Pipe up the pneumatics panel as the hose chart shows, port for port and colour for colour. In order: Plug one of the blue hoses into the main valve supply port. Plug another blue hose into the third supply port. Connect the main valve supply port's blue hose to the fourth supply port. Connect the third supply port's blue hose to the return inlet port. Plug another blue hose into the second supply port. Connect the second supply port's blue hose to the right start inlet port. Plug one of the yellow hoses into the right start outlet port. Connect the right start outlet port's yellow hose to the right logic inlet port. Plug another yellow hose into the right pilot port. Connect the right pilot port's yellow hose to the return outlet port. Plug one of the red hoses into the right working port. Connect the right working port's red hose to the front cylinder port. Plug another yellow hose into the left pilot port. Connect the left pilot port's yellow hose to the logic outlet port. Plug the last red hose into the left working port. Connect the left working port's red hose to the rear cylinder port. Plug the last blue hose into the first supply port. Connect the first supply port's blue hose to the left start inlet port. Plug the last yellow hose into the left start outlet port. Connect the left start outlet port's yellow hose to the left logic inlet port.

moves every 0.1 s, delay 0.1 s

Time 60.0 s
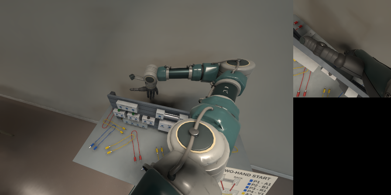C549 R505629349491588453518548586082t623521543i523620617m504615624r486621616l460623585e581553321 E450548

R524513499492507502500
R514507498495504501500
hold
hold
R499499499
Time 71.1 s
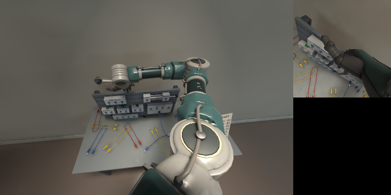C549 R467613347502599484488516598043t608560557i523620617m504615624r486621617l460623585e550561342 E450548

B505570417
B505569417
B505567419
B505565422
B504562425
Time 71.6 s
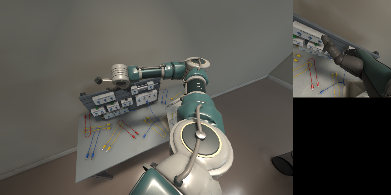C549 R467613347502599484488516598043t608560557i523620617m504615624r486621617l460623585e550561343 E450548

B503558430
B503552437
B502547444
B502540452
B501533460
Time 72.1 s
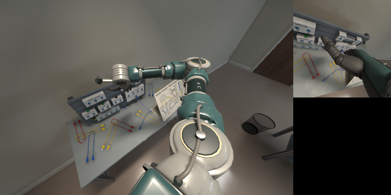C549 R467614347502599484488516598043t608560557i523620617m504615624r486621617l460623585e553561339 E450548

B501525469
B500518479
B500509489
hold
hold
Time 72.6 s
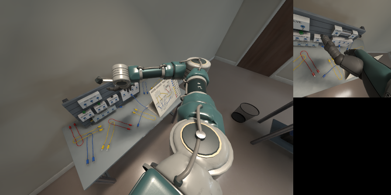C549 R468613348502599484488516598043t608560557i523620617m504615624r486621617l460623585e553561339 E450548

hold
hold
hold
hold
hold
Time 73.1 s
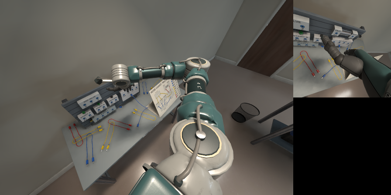C549 R467613347502599484488516598043t608560557i523620617m504615624r486621617l460623585e552561338 E450548

hold
hold
R500503498
R500508498e501508500
R500515498e501516500
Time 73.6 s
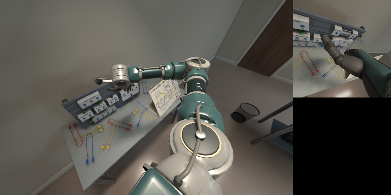C549 R467614347502599484488516598043t608560557i523620617m504615624r486621617l460623585e552561338 E450548

R500520498e501523500
R500524498e501526500
R500529498e502527499
R500527498e502523499
R500519498e501517500
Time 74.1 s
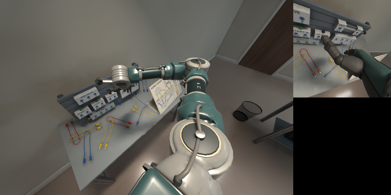C549 R467616347503599484488516598043t608560557i523620617m504615624r486621617l460623585e552562338 E450548

R500517498e502518500
R500521498e502522500
R501523499e502524499
R500521499e501522500
R500521498e501521500
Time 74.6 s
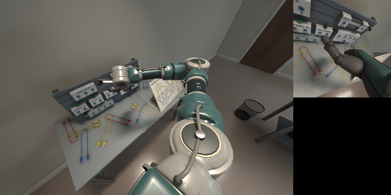C549 R467615347503599484488516598043t608560557i523620617m504615624r486621617l460623585e552561338 E450548

R500521498e501522500
R500523498e502524500
R500522499e501524500
R500520499e501523500
R500516498e501521500
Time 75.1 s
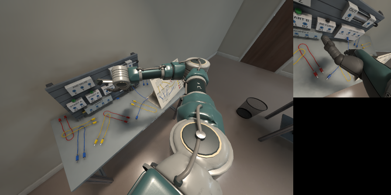C549 R467615347503599484488516598043t608560557i523620617m504615624r486621617l460623585e552561338 E450548

R500510498e502516499
Re502506499
Re502499500
Re502499500
hold
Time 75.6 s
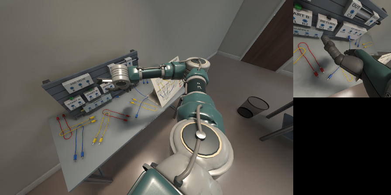C549 R467613347502599484488516598043t608560557i523620617m504615624r486621617l460623585e552560338 E450548

hold
Rt491512507i502515489m500529486r497519486
Rt472530514i504523480m500534482
Rt451541516m501526485
Rt459532509m501511491r498509491
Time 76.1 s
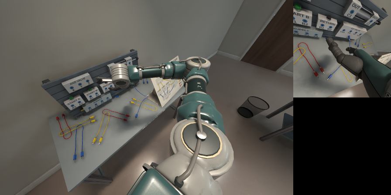C549 R467613347502599484488516598042t584586570i526640600m504647608r483639604l460623585e552561338 E450548

Rt475516503m500506494r499506494
Rt490506499i500501499m500505495
Rt494502501
hold
hold
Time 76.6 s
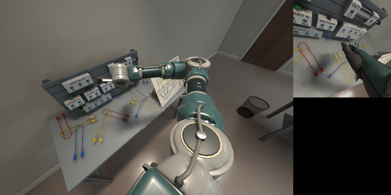C549 R467613347502599484488516598030t557604574i527644597m504653602r482645597l460623585e552561338 E450548

R493514498504497500500
R485529497507494501500
R479541495509491501500
R477545495511490501500
R475549495512490502500
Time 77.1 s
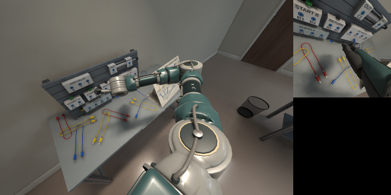C549 R461626346503600494478506597030t556604574i527644597m504653602r482645597l460623585e548565339 E450548

R475550495512490502500
R475551495512490503500e476525499
R475551496512489504500e476525497
R475551497511490504500
R476550500511491504500
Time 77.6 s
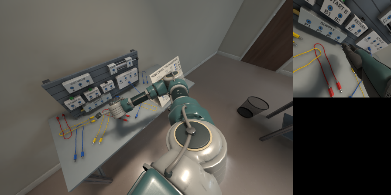C549 R446656345497599517459483590030t556604574i527644597m504653602r482645597l460623585e532582339 E450548

R478548510511494505500
R480545522511496505500e478525490
R480540532510498505500e476522490
R479534537508500505500e475519490
R479525540507501505500
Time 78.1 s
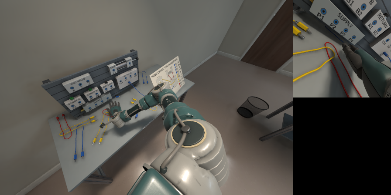C549 R434678358488594532455466582030t556604574i527644597m504653602r482645597l460623585e520595333 E450548

R480516540506500504500
R482510536505500503500
R485506530505501503500
R489504523504501502500
R492503517503500502500
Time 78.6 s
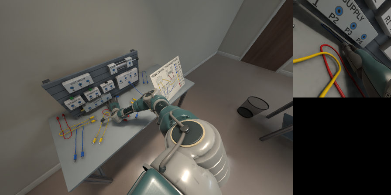C549 R426685374484590540456457579030t556604574i527644597m504653602r482645597l460623585e511600329 E450548

R494501512500500501500e488500497
R496499507
R498499503499501499500
R499500501
hold
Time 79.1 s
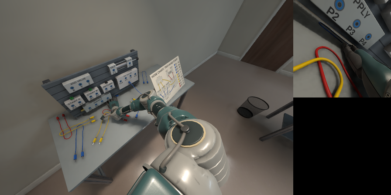C549 R423686379484590540457457580030t556604574i527644597m504653603r482645597l460623585e506601328 E450548

hold
R505497494499498499500m500501498r500499501
R509494487497497498500
R513493483495497497500
R514493481495497497500m500501499
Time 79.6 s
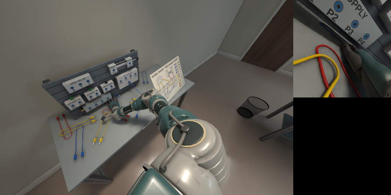C549 R426685375484592537454460579029t556604574i527644597m504653602r482645597l460623585e509599329 E450548

R516494480495497497500
R517495481495497497500e518488509
R519496483495497497500
R519496484496497497500
R520496484496496497500
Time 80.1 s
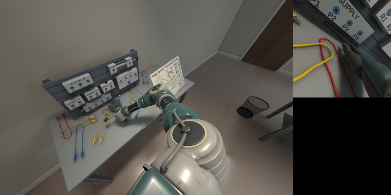C549 R436682365488595527447471580030t556604574i527644597m504654601r482645598l460623585e521593334 E450548

R520496484497496498500
R521496485497497498500
R521496485497497498500e518491503
R521496485497496498500e517489503
R520496484497496498500e516489503
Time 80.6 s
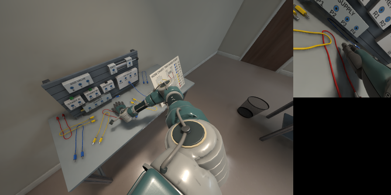C549 R447681357490597521441477578030t556604574i527644597m504654601r482645598l460623585e532588336 E450548

R520497484497496498500e517491502
R520497485497497497500
R521497485497497497500
R520496485497496498500
R520496484497496498500
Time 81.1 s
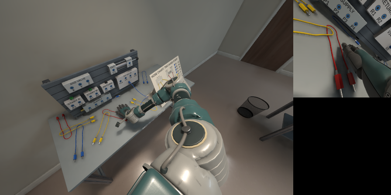C549 R457679350493598516436483575030t556604574i527644597m504654601r482645598l460623585e539584337 E450548

R520496485497496497500
R518497486497497497500
R515498488498498498500
R509499492
hold
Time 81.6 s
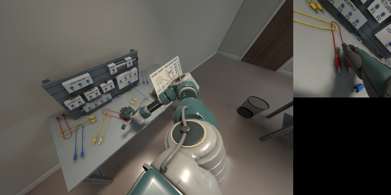C549 R466678344496599512431489572030t556604574i527644597m504654601r482645598l460623585e548580336 E450548

R500499499
hold
hold
hold
R488499503502502502500
R475499507505505504500e479510502
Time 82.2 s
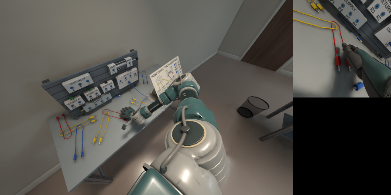C549 R466677344496599511432489572030t556604574i527644597m504654601r482645598l460623585e548580336 E450548

R464500510507508506500e470515502
R459499513508509506500
R459501517508508506500
R461502522508507506500
R467506529508504506500e470515495
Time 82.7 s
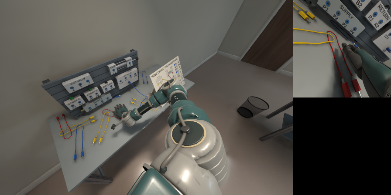C549 R446678352488596525444473578030t556604574i527644597m504654601r482645598l460623585e530591335 E450548

R472508534507502505500e473512495
R475509536506501504500e475511494
R477509534506500504500e476512493
R481508530505500503500e478511493
R485507525504500502500e480510493
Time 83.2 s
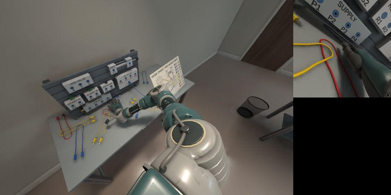C549 R432682368482592535449461577030t556604574i527644597m504654601r482645598l460623585e519596333 E450548

R488505519503500502500e483508493
R491504513503500502500m500500501
R496501506
R499499501
Rm500500499
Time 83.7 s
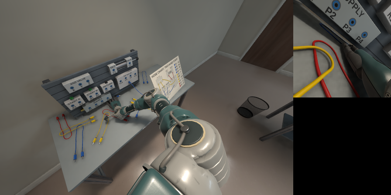C549 R426685378479590539450456575030t556604574i527644597m504654602r482645598l460623585e512599330 E450548

Rm500499500
Ri499497504m500498502r501496504
Ri499497503m500496505
Ri499496504m499496504r501496504
Ri499496504m500496504r501496504
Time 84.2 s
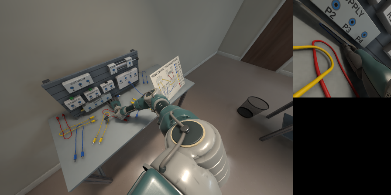C549 R426685378479590539450456575028t556604574i526642599m504651605r483642601l460623585e512599330 E450548

Rm500499501r501496504
Rm500498502r501496504
Rm500499501r501497503
hold
hold
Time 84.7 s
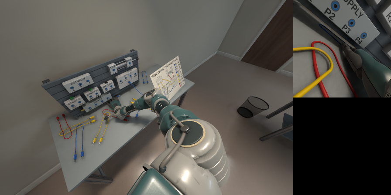C549 R426685378479589540450455574024t556604574i526638603m504647609r484637605l460623585e512599330 E450548

hold
R505500492498499499500
R510498485496499497500
R514497480495499496500
R515496478495499496500
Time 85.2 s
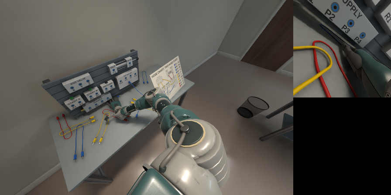C549 R429684375481591537449459575023t556604574i526638604m504647609r484637606l460623585e516597332 E450548

R516496478496498497500
R517496480496498497500e516490506
R519497481496498497500e516489506
R520497483496498497500e517490505
R520498483496497497500e519491504
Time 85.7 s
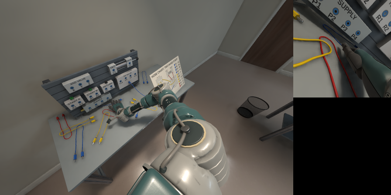C549 R438682365484594530445466576023t556604574i525636605m504647609r484636607l460623585e525592335 E450548

R520498484497497498500r500499500e519492503
R521498484497497498500i500502498e517491503
R521498484497497497500e518491502
R520497484497497497500m500500499r500499501
R520497484497497498500i500501499
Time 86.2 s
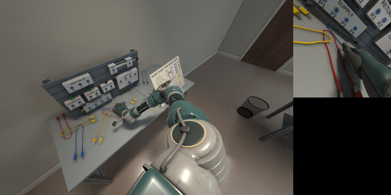C549 R447681358486596525440472575023t556604574i525637605m504647609r484635606l460623585e533589336 E450548

R521497485497497498500r499498502
R521497485497497497500m500497502
R520497484497497497500m500497503
R520497484497497498500
R519498485497497498500r501499501e514490500
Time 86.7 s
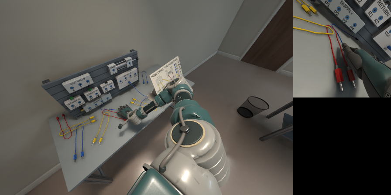C549 R458680350489597520435478573023t556604574i525637604m504646609r483635607l460623585e542585336 E450548

R516499487498497498500m500496503r502499501
R509499492m500495504
R503500497499500499500r502500500
Rr501500500
R500500499r499501499
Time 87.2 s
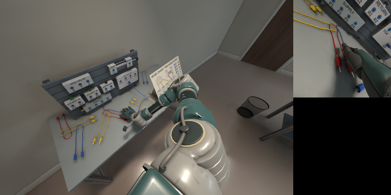C549 R465679345491598517432482571022t556604574i525637604m504645610r486634608l460623585e547582336 E450548

R500499499i500497503m500495504r497501499
R499492501m500494505r498501499
R497482502499501500500m500493506
R497472505497505501500m499496504r501500500
R497466507495510502500m500503498
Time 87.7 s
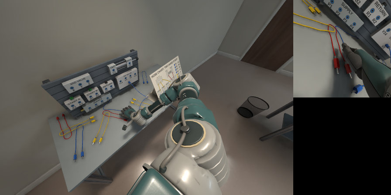C549 R464674346491598516433482572018t556604574i525634607m504639615r483636606l460623585e549579336 E450548

R499466508493515504500m500505496
R500466509491520505500
R501465510490524507500m500502498e508485501
R502463511489527509500e508483501
R502464510490526510500
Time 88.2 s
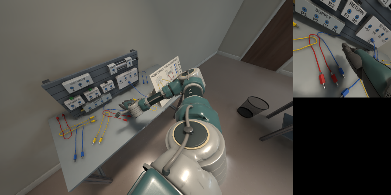C549 R464658350486599506458489590020t556604574i525634607m504643611r484636607l460623585e553572336 E450548

R502467509492524510500
R502472507495521509500
R501477506496517507500
R500487502498509504500
R500495500
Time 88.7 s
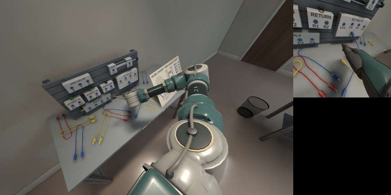C549 R464641355470595501501499600020t556604574i525634607m504644611r484636607l460623585e556567336 E450548

hold
R500499499500500500500
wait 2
Rt510492504i498496503m500493505r500498502
Rt522467520i494487509m499457515r500474513l500492508
Rt514438538i492483511m500414495r503431508l506458520
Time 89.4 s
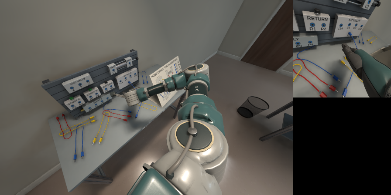C549 R464641355470595501502499600020t557602575i525633608m504642612r484635607l460623585e556567336 E450548

Rt481415544i493481511m502414464r505411472l515425502
Rt440415530m503448450r505435448l517429471
Rt445442512i498488505m502484466r502475454l505459459
Rt470474500i499493503r501497479l506490471
Rt489489497r500500494
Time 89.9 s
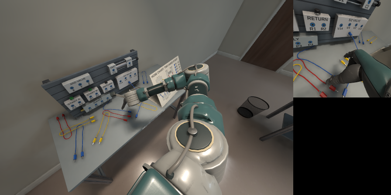C549 R464641355470595501502499600064t527498626i516610622m506544578r490540572l475539571e556567336 E450548

Rl502500496
Rt496497499 B500501500
B498508501
B495521501
B491536502
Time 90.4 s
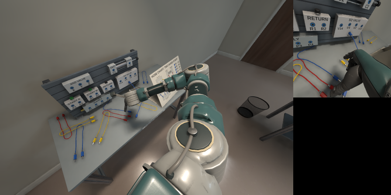C549 R464641355470595501502499600072t515488623i515606624m506543575r490540566l479539560e556567335 E450548

B488548502
B485556503
B484560503
B485560503
B486555502
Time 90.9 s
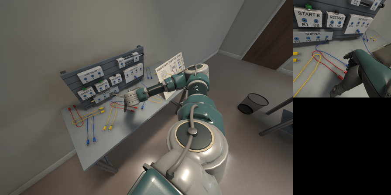C549 R464640355470595501502499600072t515488623i515606624m506543575r490540566l479539560e555567333 E450548

B488547502
B491535502
B495522501
hold
hold
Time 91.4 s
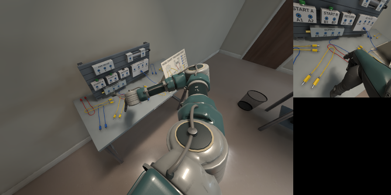C549 R464641356470595502502499600072t515488623i515606624m506543575r490540566l479539560e557567337 E450548

hold
hold
hold
hold
hold
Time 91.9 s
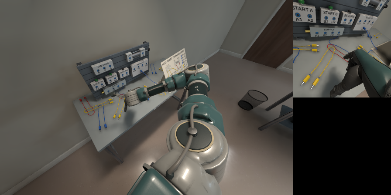C549 R464641355470595501502499600072t515488623i515606624m506543575r490540566l479539560e556567336 E450548

hold
hold
hold
Re504508497
Re506514495
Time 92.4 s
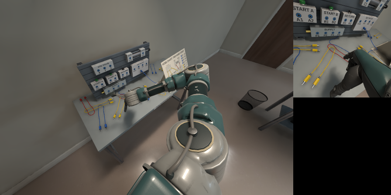C549 R464641355470595501502499600072t515488623i515606624m506543575r490540566l479539560e556567336 E450548

Re507515494
Re506515494
Re505515494
Re505515494
Re505515493
